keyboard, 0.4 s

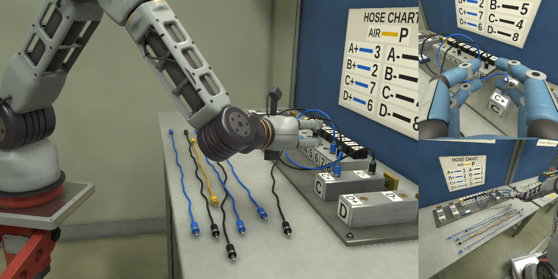R 212 241 779, 73 18 66, 68 -15 -72, 20, tips 18 -18 146, 18 18 146, -18 18 147, -18 -18 146. Base. Camera 402, 0 32 95, 100 0 0

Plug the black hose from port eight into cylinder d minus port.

> a23 f8 s59 k24 q14 j10
